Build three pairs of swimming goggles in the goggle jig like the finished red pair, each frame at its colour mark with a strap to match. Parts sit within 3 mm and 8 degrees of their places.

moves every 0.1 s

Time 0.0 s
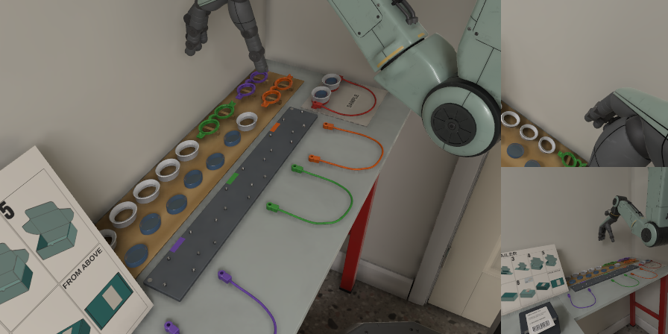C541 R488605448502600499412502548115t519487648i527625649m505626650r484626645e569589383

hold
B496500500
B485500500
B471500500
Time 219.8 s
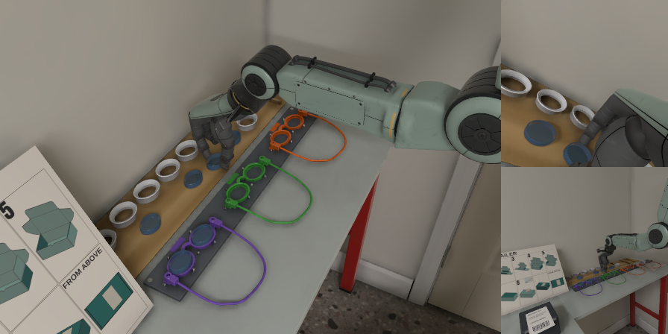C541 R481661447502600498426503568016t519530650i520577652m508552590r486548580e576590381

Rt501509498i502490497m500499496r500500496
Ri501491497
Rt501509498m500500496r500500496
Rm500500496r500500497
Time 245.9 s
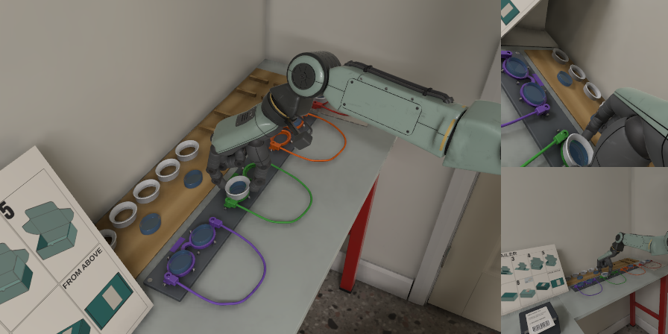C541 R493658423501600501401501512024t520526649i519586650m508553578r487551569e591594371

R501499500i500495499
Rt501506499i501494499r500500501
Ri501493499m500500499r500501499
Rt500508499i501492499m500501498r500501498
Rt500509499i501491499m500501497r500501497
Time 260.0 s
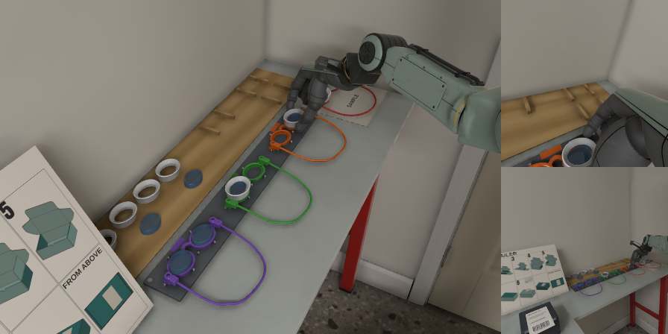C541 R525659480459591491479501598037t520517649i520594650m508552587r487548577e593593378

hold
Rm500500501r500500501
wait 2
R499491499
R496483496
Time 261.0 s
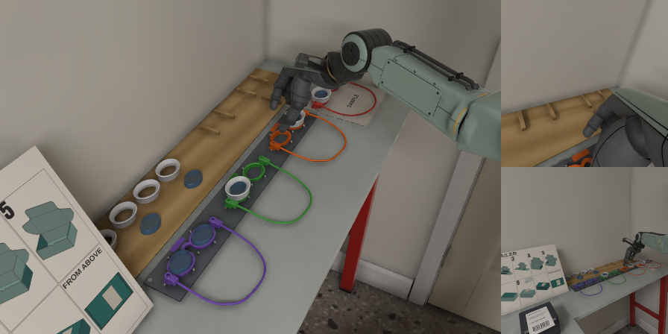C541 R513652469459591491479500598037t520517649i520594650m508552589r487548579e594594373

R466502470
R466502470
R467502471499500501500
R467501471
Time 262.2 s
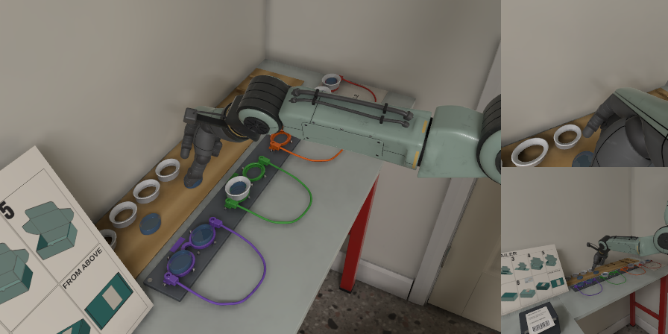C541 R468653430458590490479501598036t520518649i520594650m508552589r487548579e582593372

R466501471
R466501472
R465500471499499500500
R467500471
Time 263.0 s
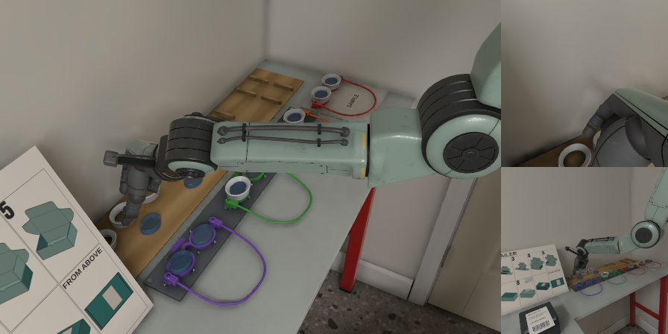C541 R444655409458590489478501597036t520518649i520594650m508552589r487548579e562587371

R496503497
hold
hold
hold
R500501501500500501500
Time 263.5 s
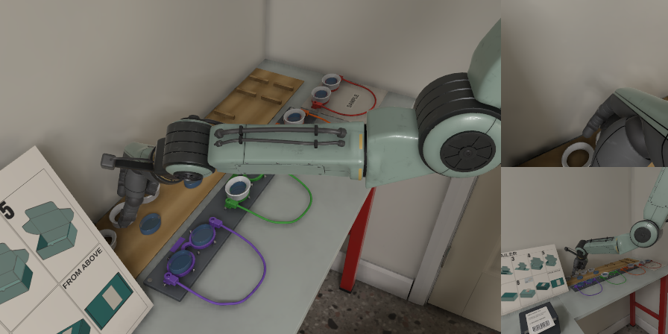C541 R443656408458590489478501597036t520518649i520594650m508552589r487548579e561587371

R499503502
R499504502
R498504502
R499505502
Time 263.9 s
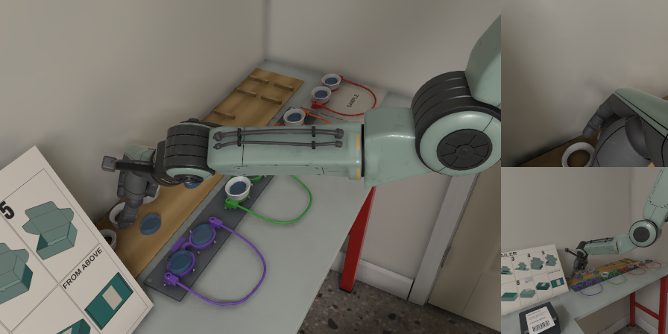C541 R443657409457590489478501597036t520518649i520594650m508552589r487548579e560586371

R499505502
R500505501
R500505500
R501506500
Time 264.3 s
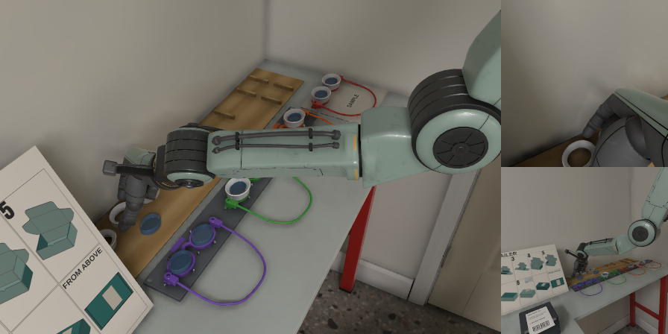C541 R443660410457590489478501597036t520518649i520594650m508552589r487548579e559586371

R501505500
R500503500
R500502500
hold
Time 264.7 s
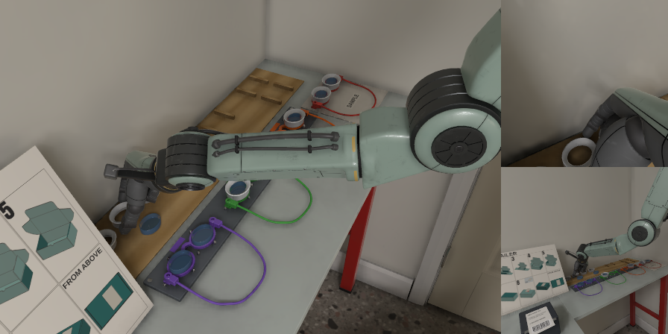C541 R443661410457590489478501597036t520518649i520594650m508552589r487548579e559586372

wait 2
Rt500503500i500497500
Rt500505500i500495500
Ri500495500
Rt500505500i500495500
Rt499505500i500495500
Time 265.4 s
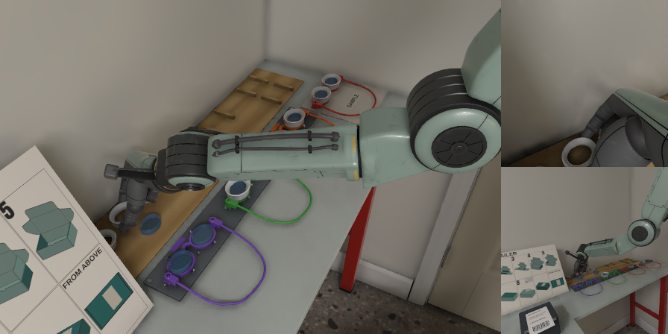C541 R443661410457590489478501597029t520523649i520589650m508552589r487548579e559586372

Rt499500500i500498500
Rt500503499i500496499
Rt500507498i501493498m500500497r500500497
Rt501509498i501491498m500500496r500500496
Rt501510499
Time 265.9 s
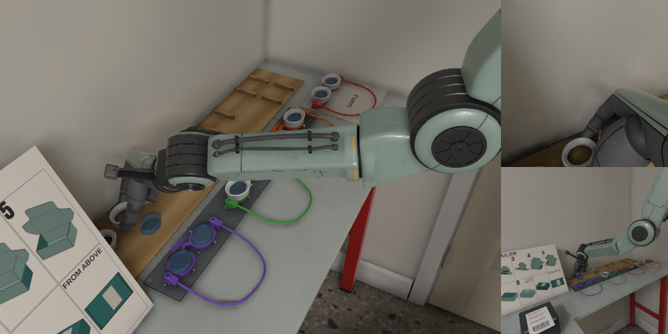C541 R443661410457590489478501597026t520524648i520587649m508552587r487548577e559586372

Rt500509499m500500496r500500496
R500496500m500500496
R501490499m500500496r500500497
R506485498m500500496r500501497
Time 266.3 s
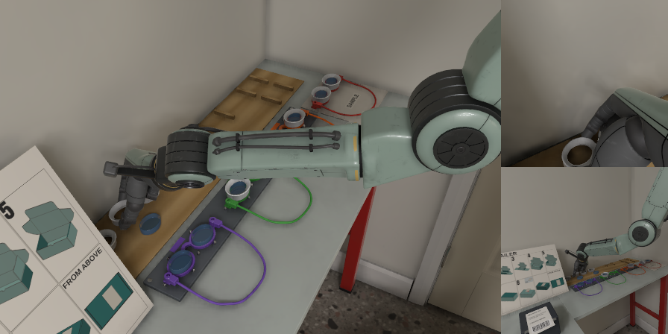C541 R443659409457590489478501597026t520524649i520587649m508552582r487548573e560586371

R514483496
R521486493499501500500m500500496r500501497
R527493490
R529499488500501500500m500501497r500501497
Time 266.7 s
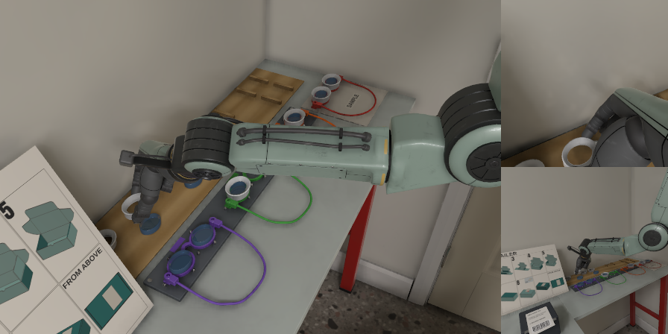C541 R450654407457590489479502598026t520524649i520587649m508552578r487549570e571590369

R530501488
R530501489500501500500
R529501488m500501499r500502499
R529500488500501500500
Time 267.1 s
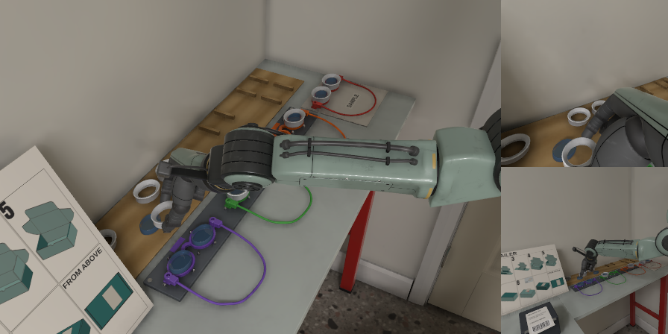C541 R463654402457590490480501598026t520524649i520587649m508553576r487550568e584593366

R529500489
R526501490500501500500
R522503492
R515505494
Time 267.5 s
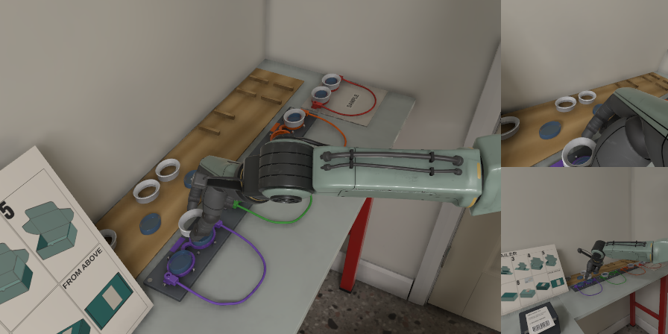C541 R476654397457590491482501598027t520524649i520587649m508554575r486552567e596594365

R509507497
R504505499
hold
hold
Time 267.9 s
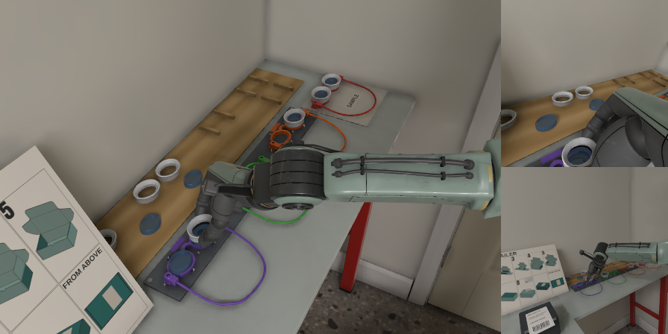C541 R479656396457590491481501598027t520524649i520587649m508554575r486552567e599594365

R501500500
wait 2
Rt500510498i501491499
R499501500t500511498i501490499
R499501501499498500500i501489499
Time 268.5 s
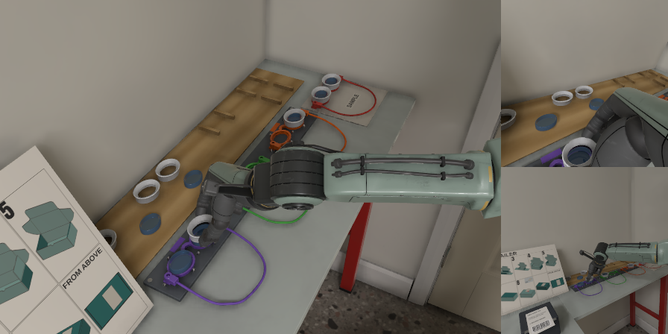C541 R479656396457590490481501598026t520525649i520587650m508554575r486552567e599594365

R499502501499497500500t500511498i501488498
R500502502500497500500
R500503502500498500500i502488498
R500504501
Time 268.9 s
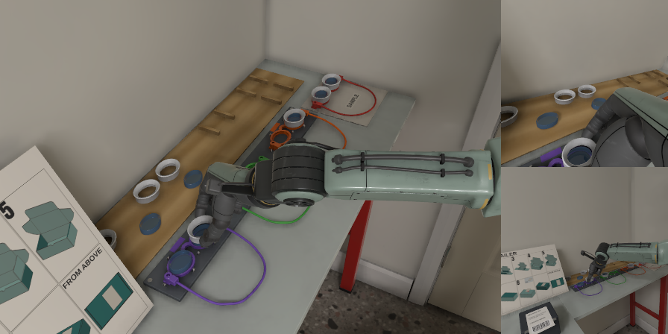C541 R479657397457590488477502597026t520525649i519586650m508554575r486552567e599594365

R499504500
R500504500
R500504501
R500503501
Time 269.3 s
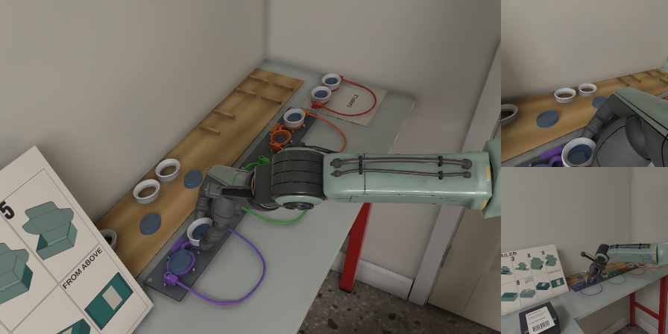C541 R479659397457590488477502597026t520524649i520586650m508554575r486552567e598594365

R500503500
R500503500
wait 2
R500502500
R500501500t500509499i501492499
Rt500503500i500497500
R500501500t500499500i500501500
hold
Rt500499500i500501500
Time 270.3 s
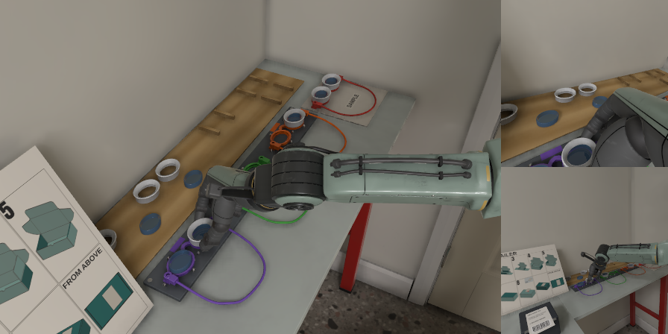C541 R479659397457590488477502597029t520522649i520587650m508554575r486552567e598594365

Ri500501500
Rt500497500i500503500
Rt500493500i500508500m500499504r500498504
Rt500495500i500507500m500498508r500497507
Rt500498500i500504500m500499510r500497509
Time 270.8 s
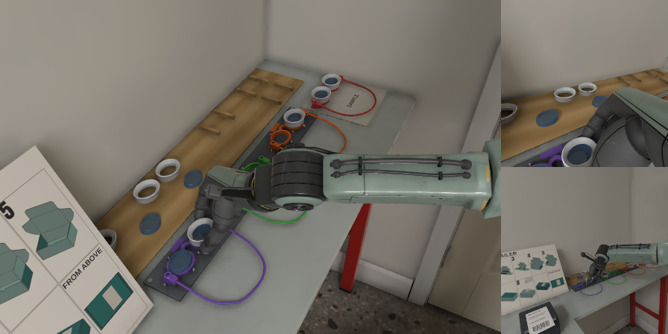C541 R479659397457590488477502597037t520517649i520594650m508553579r487550571e598594365

Rm500499508r500498507
Rm500500506r500499505
Rm500500504r500500503
Rr500500502
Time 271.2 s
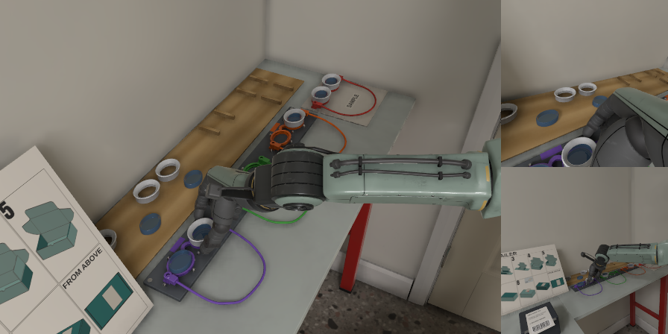C541 R479659397457590488477502597037t520517649i520595650m508552589r487548579e598594365

hold
Rr500500501
hold
R500499500
R501492500
R499485500500499499500
R489484498500498499500
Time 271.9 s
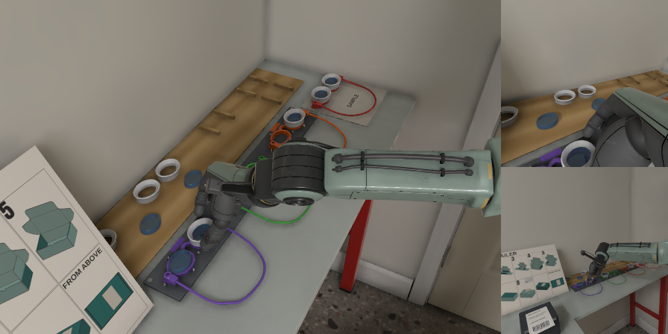C541 R479656397458590488477502597037t520517649i520595650m508552589r487548580e599594365

R478487497500496500500t500501500i500499500
R470493497500495500500
R466499497500495499500
R466500497500494499500
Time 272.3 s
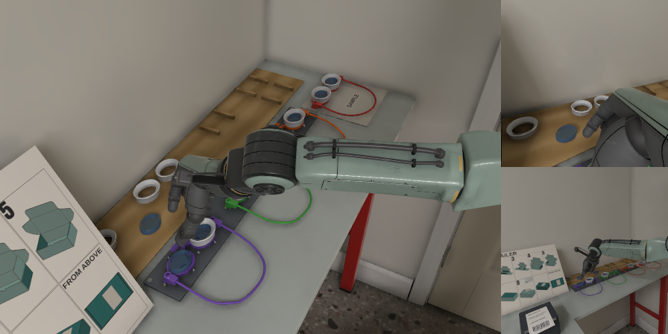C541 R467653395460590485470502596036t520518649i520594650m508552589r487548580e588594366

R467500497501494500500
R466500498501495500500
R466500498500495500500t499501500i499499500
R466500497500494500500t500504500i500496500r500500499
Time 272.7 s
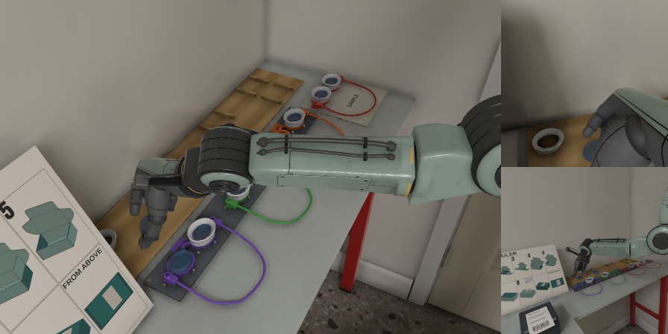C541 R453653394461591483463502593036t520518649i520594650m508552589r487548580e574591367

R468501496500494500500t500501500i500499500r500501500
R474502496500495500500r500500501
R480504497500497500500r500500501
R487505498500498500500
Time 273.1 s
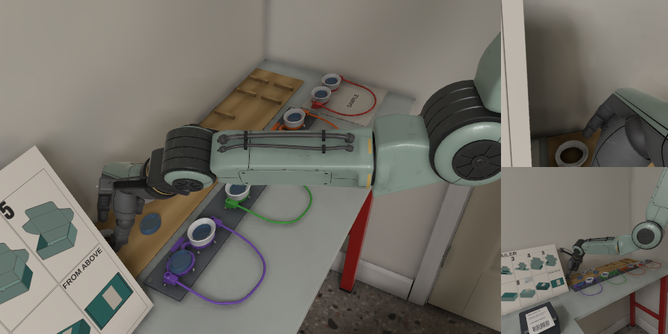C541 R439654392463591480456502590034t520520649i520592650m508552589r487548580e562587368

R492504499
R497503500500499500500
hold
hold
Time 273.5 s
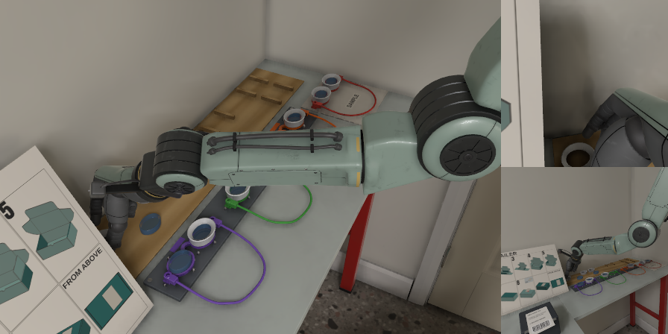C541 R437656392464591479454502589034t520519649i520593650m508552589r487548580e559586369

hold
R499501500
R499503501
R499504502501501501500
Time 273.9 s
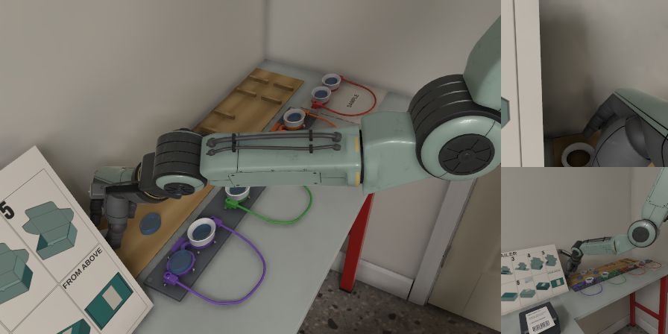C541 R437657392464591479454502589034t520519649i520593650m508552589r487548580e559586369

R498504502
R498505501
R499505501
R500505501
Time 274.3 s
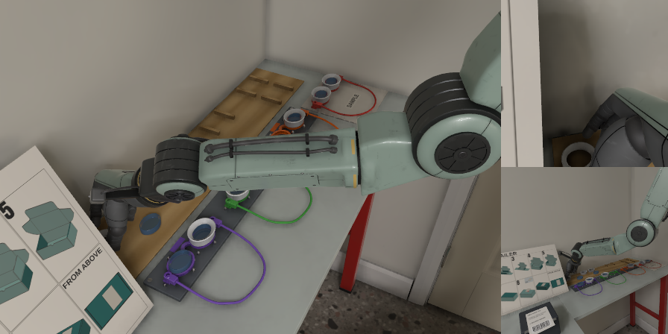C541 R436658393463591480455501589034t520519649i520593650m508552589r487548580e558585369

R500505501
R500505500
R500504500
R500504500
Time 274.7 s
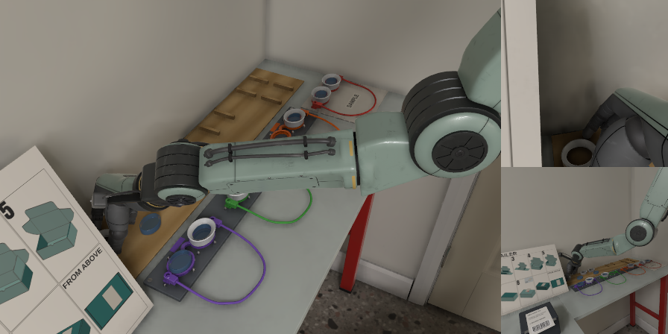C541 R436661393463591480455501589034t520519649i520593650m508552589r487548580e557585369

hold
hold
R500500500
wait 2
Rt500502500i500498500
Rt500505500i500495500
Ri500495500
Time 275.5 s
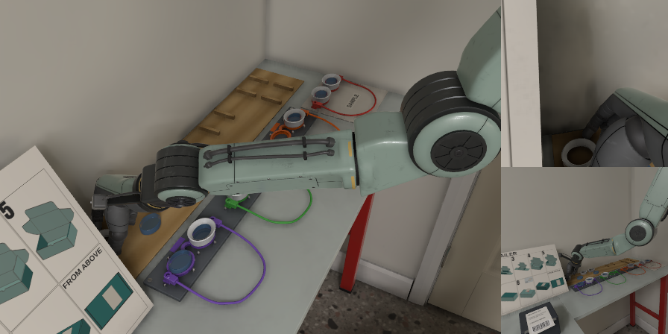C541 R436661393463591480455501589033t520520649i520592650m508552589r487548580e557585369

Rt500505500i500495500
Rt499504500i500495500
Rt499504500i500495500
Rt499500500i500499500
Rt500504499i500495499m500500499r500500498
Rt501508498i501492498m500500496r500500496
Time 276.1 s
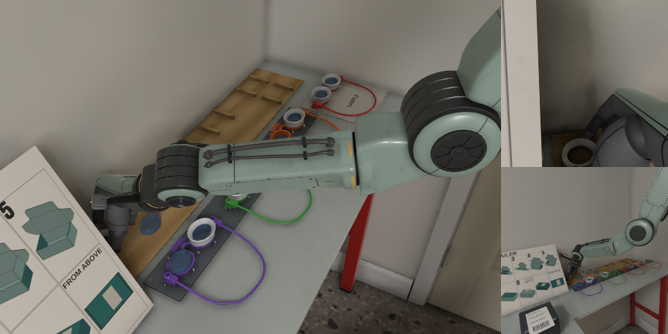C541 R436661393463591480455501589025t519525649i520586650m508552589r487548580e557585369

Rt501509498i501491498
Rt501510498i501490498m500500496r500500496
R500499500m500500496r500500497
R500493501m500500496r500500497
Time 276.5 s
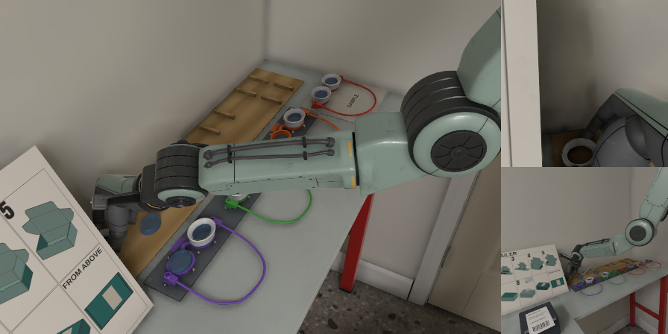C541 R436661393463591480455501589023t520526648i520585650m508552584r487549575e557585369

R502487500m500500496r500500497
R509483498
R517483495m500500496r500501497
R523490493
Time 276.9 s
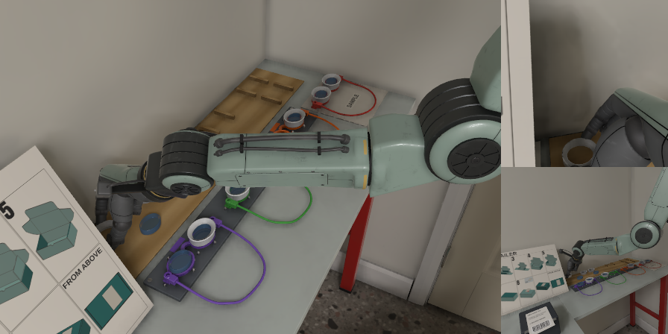C541 R440654392463591480455501589023t520526648i520585650m508552580r487549572e563588368

R527497491500501500500t500509499m500501497r500501497
R529500490
R529501490m500501498r500501498
R529501490
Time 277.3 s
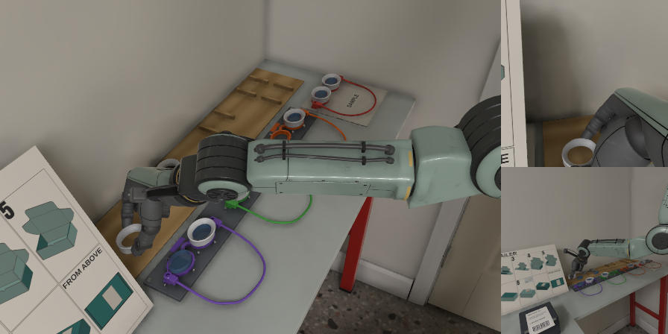C541 R452653388462591481456500590024t520526649i520585650m508553576r487550569e577592366

R529501490
R528501491499501500500r500501499
R527501492
R523503493
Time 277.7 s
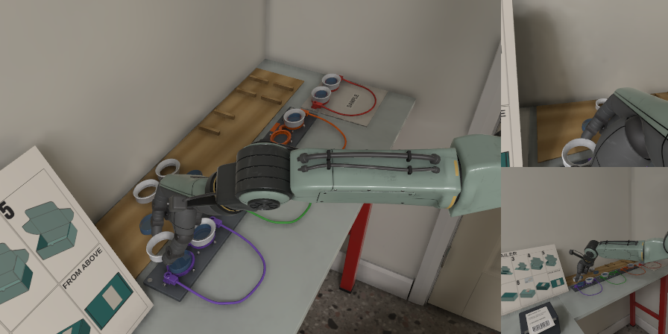C541 R465654384462591481457501590024t520526649i520585650m508554575r487551567e590594365

R517505495
R511506497500500500500
R506506498
R502503499
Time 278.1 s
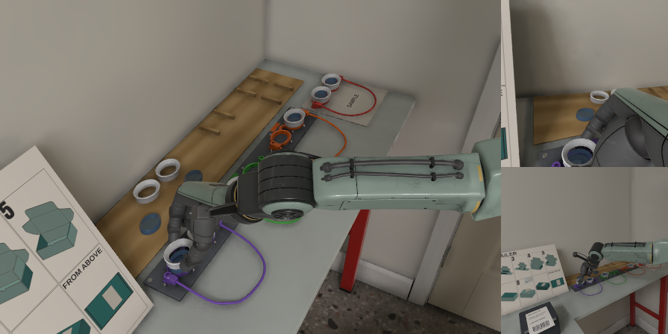C541 R471656382462590481457501590024t520526649i520585650m508554575r487551567e595594365

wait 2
Rt501511498i501490498
R500501500t501512498i502489498
R499501500500499499500
R499502500
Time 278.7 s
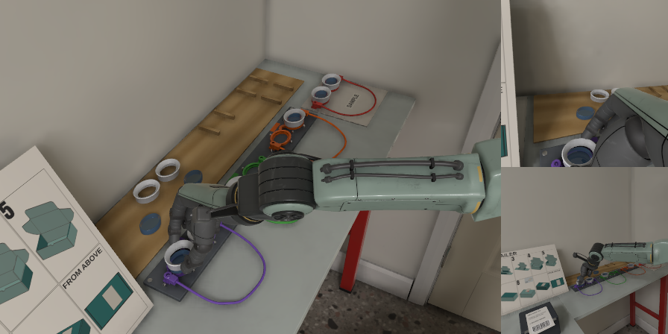C541 R471657382463591481456501590024t520526649i520585650m508554575r487551567e595594365

R499503500i501488498
R500504501
R500503501
R500503500
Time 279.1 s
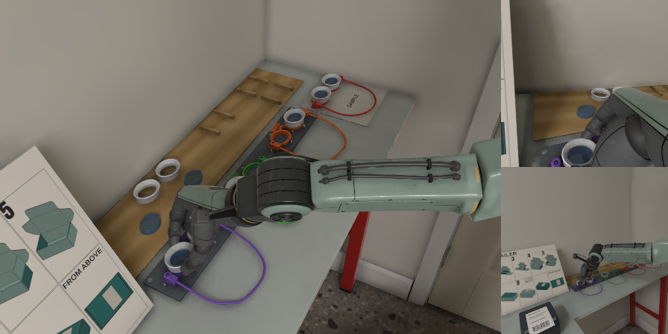C541 R471658383463591481456501590024t520526649i520585650m508554575r487551567e594594365

R499503499
R500503500
R500503500
R500503500
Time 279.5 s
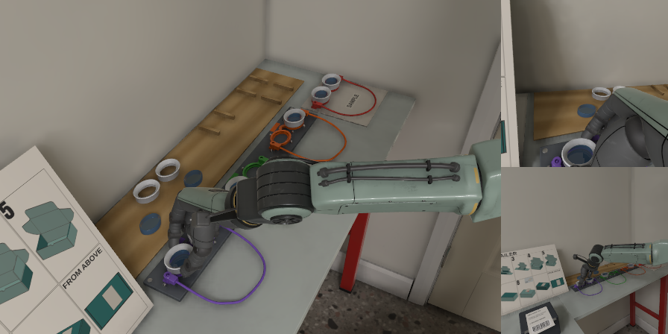C541 R470659382463591481456501590024t520526649i520584650m508554575r487551567e594594365

R500503500
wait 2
R500501500
R500500500t500509498i501492498
Rt500503500i500497500
R500500500t500499500i500501500
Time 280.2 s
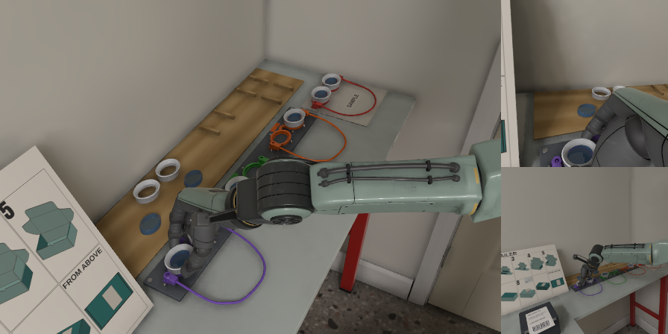C541 R471659382463591481456501590025t520525649i519585650m508554575r487551567e594594365

hold
Rt500499500i500501500
hold
Rt500497500i500503500
Rt500493500i500508500m500499504r500499503
Rt500494500i500507500m500499507r500497507
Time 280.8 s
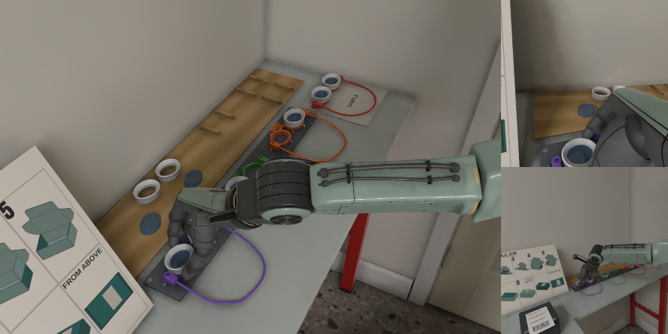C541 R471659382463591481456501590033t520520649i519591650m508553577r487551569e594594365

Rt500497500i500504500m500501508r500497508
Rm500500507r500498508
Rt500501500m500500507r500500506
hold
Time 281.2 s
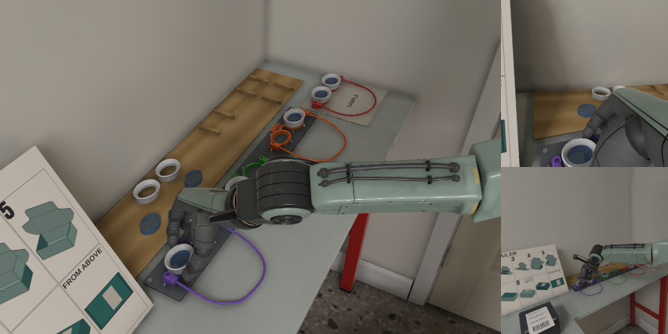C541 R471659382463591481456501590035t520519649i519593650m508553587r487548578e594594365

Rm500500503
hold
Rm500500501
hold
R500498500
R499492500
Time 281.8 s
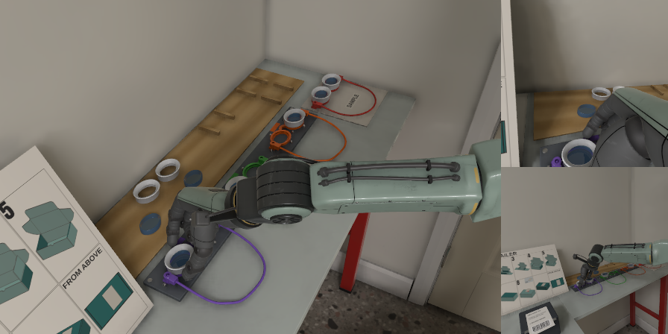C541 R471659382463591481456501590035t520519649i519593650m508553589r487548579e594594365

R498485501501499500500i500499500
R494484506503495497500
R491488512505492494500t500502500i500498500
R487494515506490493500t500504500i500497500
